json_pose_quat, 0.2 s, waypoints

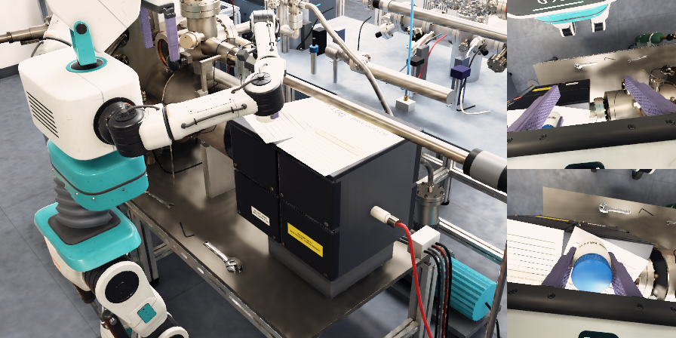R 508 -152 567, -1 0 -100, 0 100 0, 59. L 303 43 756, 0 0 -100, 0 100 0, 128. Camera -435 -1348 1338, 50 68 -54, 78 -62 -5
{"right": {"position": [0.508, -0.152, 0.567], "rotation": [0.005, 0.000, -1.000, 0.001], "gripper": 0.059}, "left": {"position": [0.303, 0.043, 0.756], "rotation": [0.000, -0.001, 1.000, 0.000], "gripper": 0.128}}

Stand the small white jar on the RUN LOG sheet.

{"right": {"position": [0.531, -0.136, 0.564], "rotation": [0.000, 0.000, -1.000, 0.000], "gripper": 0.049}, "left": {"position": [0.302, 0.043, 0.756]}}
